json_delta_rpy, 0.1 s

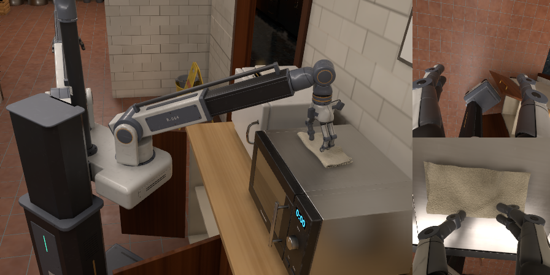R 297 -765 1233, 8 -9 -99, -56 -83 3, 54, tips 0 -36 146, 12 35 146, -12 35 147. L 439 634 1224, 13 15 -98, 76 -65 0, 126, tips 0 74 145, 12 -73 147, -12 -73 146. Camera -868 -1054 1896, 73 46 -50, 55 -83 4

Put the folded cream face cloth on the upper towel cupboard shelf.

{"right": {"position": {"x": 15.1, "y": 7.6, "z": 2.7}, "rotation": {"roll": 0.2, "pitch": 0.9, "yaw": -1.6}}}
